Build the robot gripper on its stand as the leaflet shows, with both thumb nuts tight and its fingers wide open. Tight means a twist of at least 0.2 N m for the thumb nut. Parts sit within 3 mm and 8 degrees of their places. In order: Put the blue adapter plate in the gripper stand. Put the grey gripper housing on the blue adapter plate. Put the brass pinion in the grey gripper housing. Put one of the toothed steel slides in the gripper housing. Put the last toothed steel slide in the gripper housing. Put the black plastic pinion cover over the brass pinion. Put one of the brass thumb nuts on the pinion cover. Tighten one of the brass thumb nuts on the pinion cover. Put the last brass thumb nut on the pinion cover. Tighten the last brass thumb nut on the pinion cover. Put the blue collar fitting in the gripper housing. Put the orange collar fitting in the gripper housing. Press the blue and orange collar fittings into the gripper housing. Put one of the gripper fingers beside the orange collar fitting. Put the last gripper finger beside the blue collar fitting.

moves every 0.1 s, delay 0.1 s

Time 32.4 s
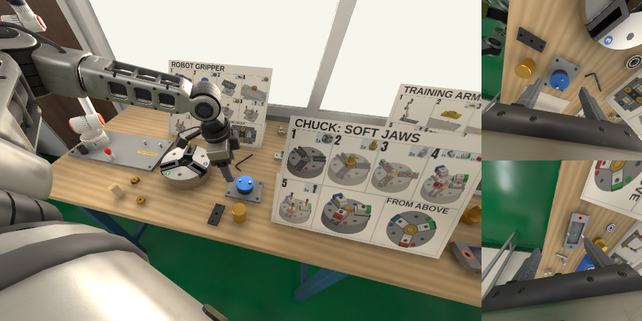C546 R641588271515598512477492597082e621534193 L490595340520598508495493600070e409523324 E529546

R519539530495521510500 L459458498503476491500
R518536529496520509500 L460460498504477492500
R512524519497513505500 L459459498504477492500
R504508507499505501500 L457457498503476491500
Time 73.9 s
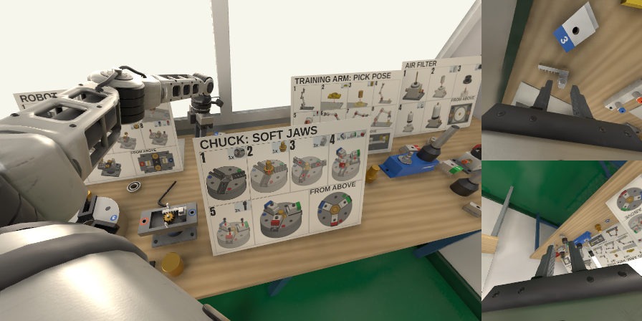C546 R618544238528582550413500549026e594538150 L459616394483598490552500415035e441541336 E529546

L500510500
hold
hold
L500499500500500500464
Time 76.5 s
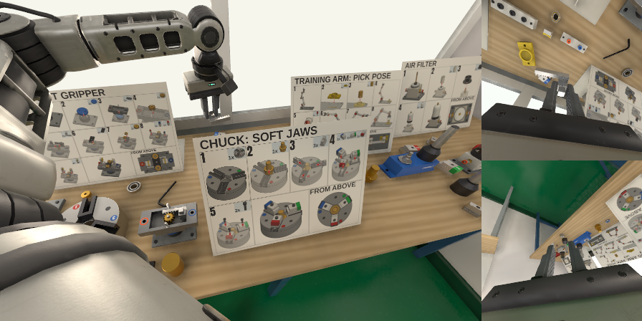C546 R618544238528582550413500549026e594538150 L478570369493598520407500464017e417519328 E529546

L515471482500535500500
L509482489500521500500
L503495496500507500500
hold
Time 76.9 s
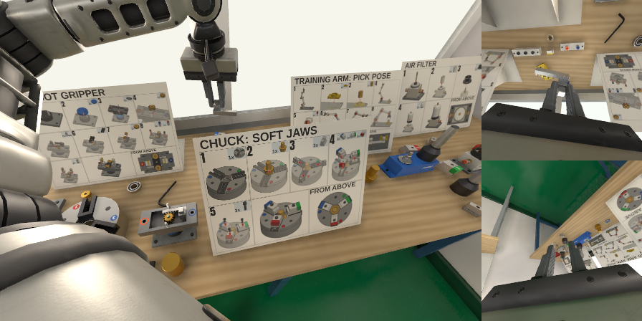C546 R618544238528582550413500549026e594538150 L484558362502598521401500511017e416516327 E529546

hold
B499500501
B492500510
L500499500 B478499526
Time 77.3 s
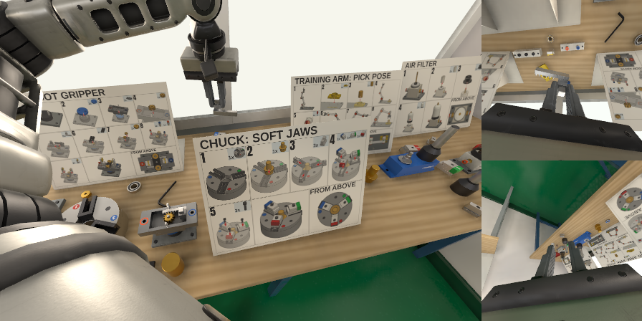C546 R618544238528582550413500549026e593538150 L484558362503598521401500512017e415516327 E529546

R498499499 L498498498 B463499542
L497498497 B452498555
R499499499 B447497562
B447497562
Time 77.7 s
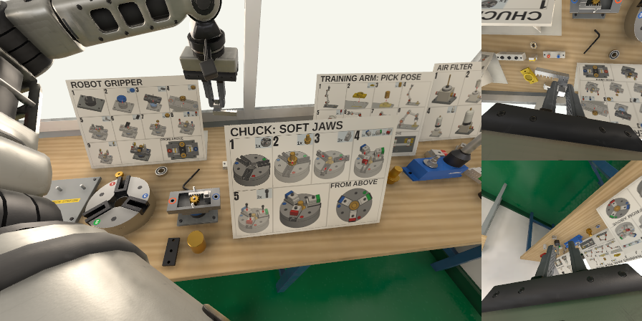C546 R618544238527582549413500549026e594537150 L484558362502598520401500511017e416516327 E529546

B452498555
L500499500 B461498544
B475499529
L503500501 B490499513
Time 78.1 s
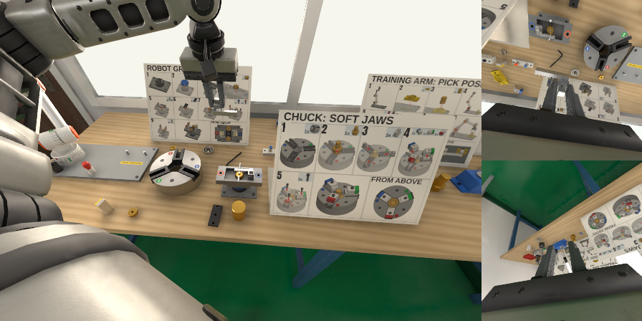C546 R618544238528582550413500549026e594537151 L484558362503598521401501512017e416516327 E529546

R502501501
hold
L500500500
hold
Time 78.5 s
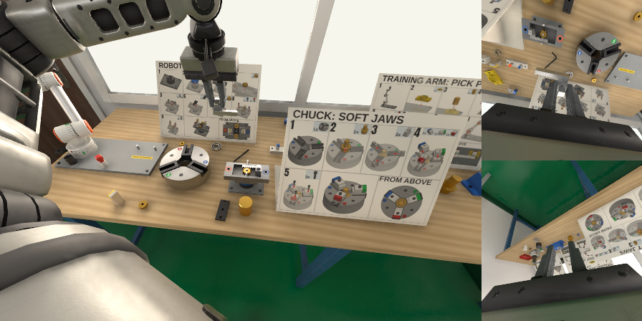C546 R618544238527582549413500549026e593538150 L484558362502598520401500512017e415516327 E529546

hold
hold
L506519492
L512537485
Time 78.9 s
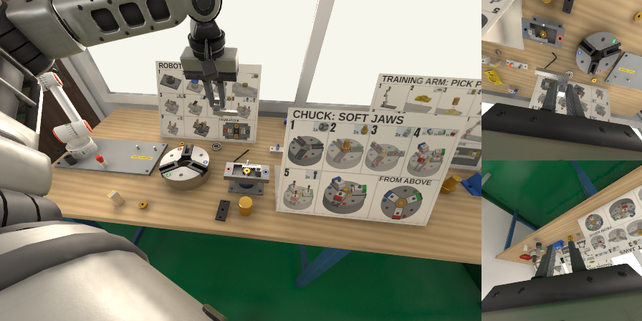C546 R618544238528582550413500549026e594538150 L484558362503598520401500512017e416516327 E529546

L514544483
L514543483
L514543482e509510506
L514543483
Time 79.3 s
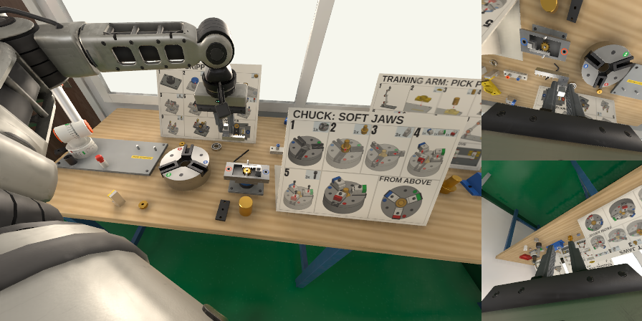C546 R618544238528582550413500549026e594538150 L490577355502598521401500511017e418521329 E529546

L512541486
L508536489
L504521494
L501506498
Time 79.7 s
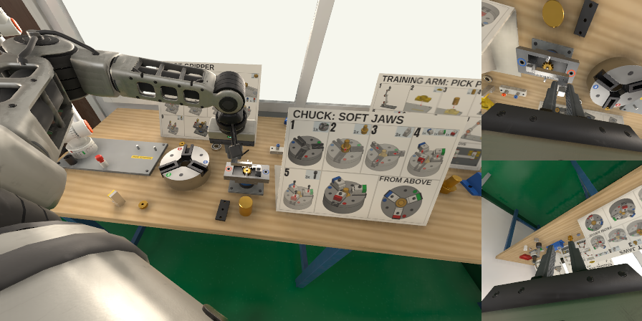C546 R618544238528582550413500549026e594538150 L495595348502598521401500511017e423527332 E529546

hold
hold
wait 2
L500499501
L501499501
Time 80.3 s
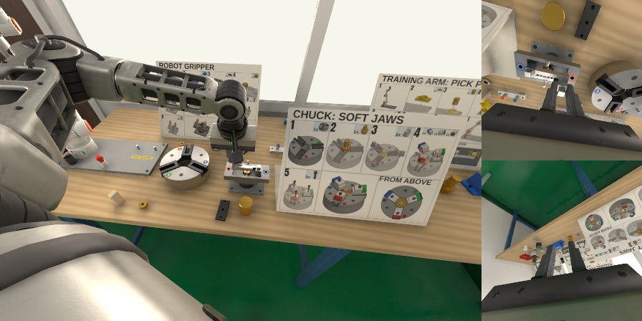C546 R618544238528582550413500549026e594538150 L495596348502598520401500512017e423528332 E529546

L501499501
hold
hold
L500505499
L501511499
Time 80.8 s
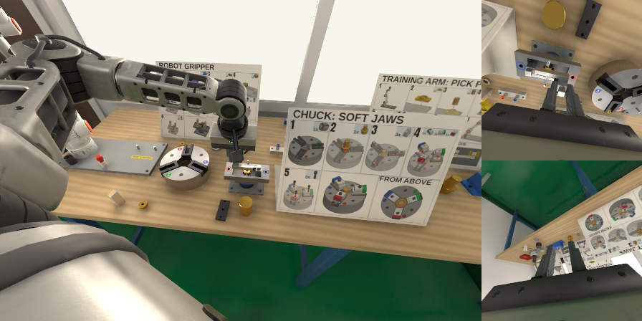C546 R618544238528582550413500549026e594538150 L496596348502598521401500512017e424528332 E529546

L501513500
L500511500
L500508500
L500506500
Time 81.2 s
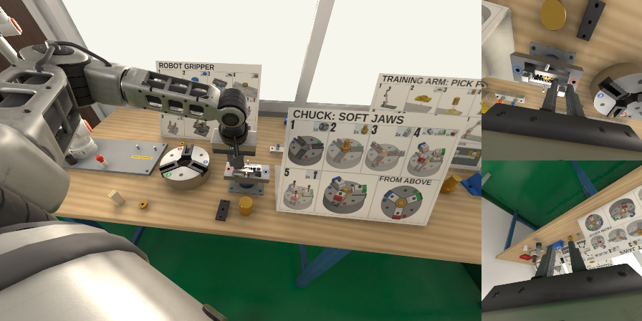C546 R618544238528582550413500549026e594538150 L496601348502598521401500511017e425530333 E529546

L499503500
L499502500
hold
hold
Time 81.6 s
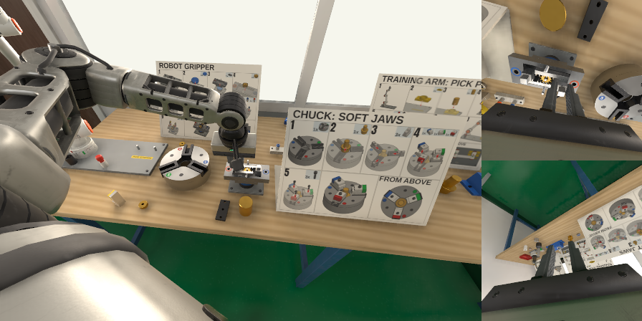C546 R618544238528582550413500549026e594538150 L496603348503598521401501512017e424531333 E529546

L499501499
hold
L499500499
L499499500
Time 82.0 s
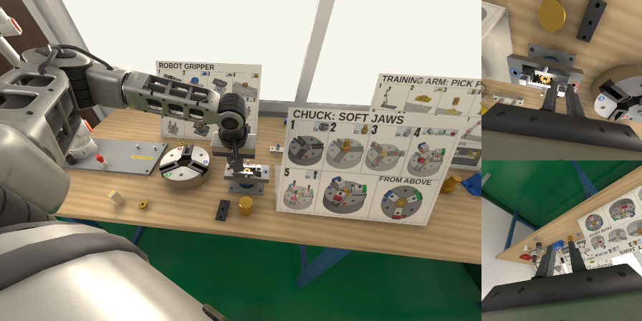C546 R618544238528582550413500549026e594538150 L496603348503598520401500512017e424531332 E529546

hold
hold
L500500500
L501500500
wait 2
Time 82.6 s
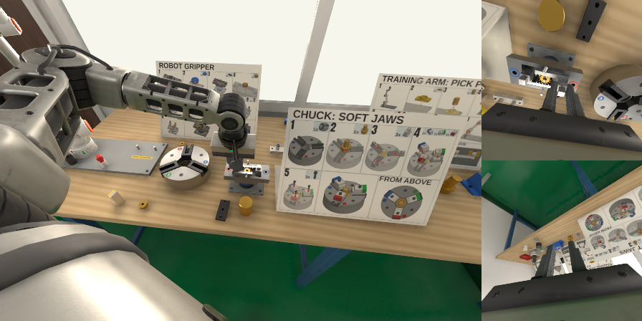C546 R618544238528582550413500549026e594538150 L496603348502598521401500512017e424531333 E529546

L500500500
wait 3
L500502500
L500504500
L500506500e502499501
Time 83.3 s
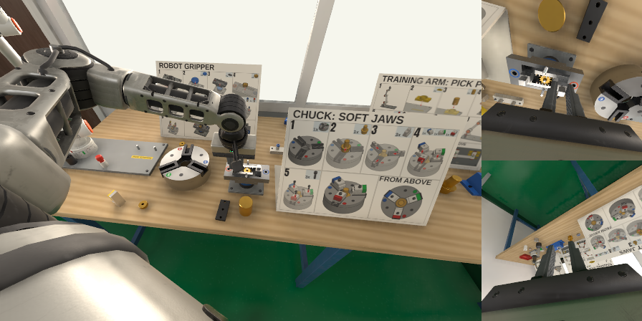C546 R618544238528582550413500549026e594538150 L496604348502598520401500511017e425531333 E529546

L499506500
hold
hold
hold
L500500500500500500510
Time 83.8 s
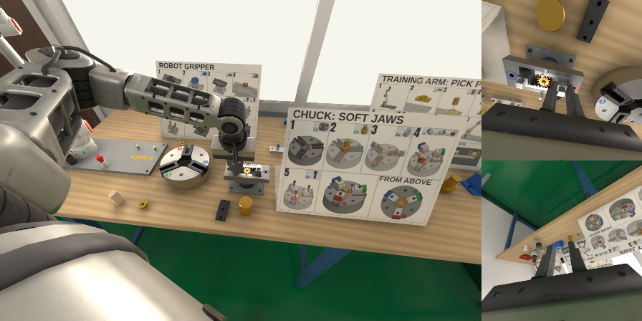C546 R618544238528582550413500549026e594538150 L495605348503598521401500512017e425531333 E529546

L500500501500500500509
hold
L500499500
L500496499
